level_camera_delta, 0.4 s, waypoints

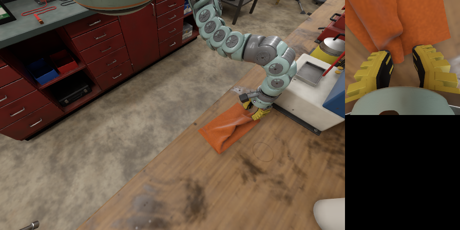R 328 496 325, 0 100 -2, -35 2 94, 30. Camera 522, 0 85 52, 100 0 0

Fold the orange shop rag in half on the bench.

R501510500500500500498
